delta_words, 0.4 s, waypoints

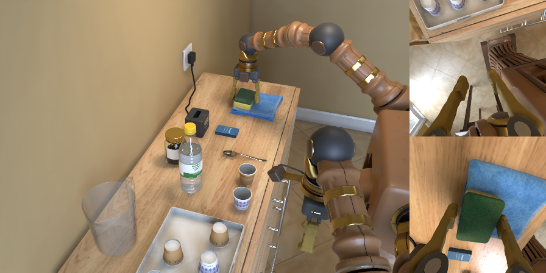R 152 743 1237, 0 100 0, 94 0 -33, 78. L 202 595 485, 0 100 0, 32 0 95, 39. Camera 789, 0 60 80, 100 0 0

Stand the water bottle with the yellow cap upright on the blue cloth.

R up 46 near 4 open 4
